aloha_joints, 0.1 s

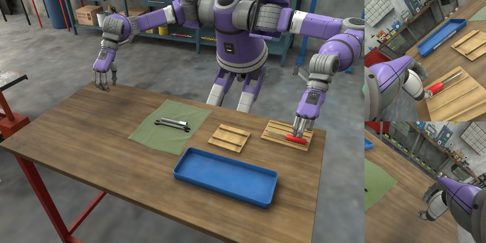R joints 100 48 -54 93 -121 78 -151, 624 -234 977, 0 0 -100, 99 14 0, 30, tips 15 24 124, 21 70 125, 4 69 125, -12 70 122. L joints 141 100 -115 112 73 -52 21, 445 458 908, 0 0 -100, -100 -5 0, 36, tips 14 -21 124, 24 -72 125, 6 -72 125, -10 -40 66. Torso joints 379. Base. Camera 1262 553 1510, -65 -46 -60, -55 84 -4
[2.465, 1.744, -2.012, 1.957, 1.270, -0.909, 0.359, 0.37, 0.014, -0.021, 0.124, 0.024, -0.072, 0.125, 0.006, -0.072, 0.125, -0.010, -0.040, 0.066, 1.741, 0.845, -0.951, 1.630, -2.112, 1.359, -2.639, 0.31, 0.015, 0.024, 0.124, 0.021, 0.070, 0.125, 0.004, 0.069, 0.125, -0.012, 0.070, 0.122, 0.379, 0.000, 0.000, 0.000]

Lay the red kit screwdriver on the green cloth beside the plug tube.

[2.421, 1.747, -2.051, 1.975, 1.216, -0.836, 0.403, 0.37, 0.015, -0.021, 0.124, 0.024, -0.072, 0.125, 0.006, -0.072, 0.125, -0.010, -0.040, 0.066, 1.741, 0.845, -0.951, 1.629, -2.111, 1.358, -2.639, 0.31, 0.015, 0.024, 0.124, 0.021, 0.070, 0.125, 0.004, 0.069, 0.125, -0.012, 0.070, 0.122, 0.379, 0.000, 0.000, 0.000]
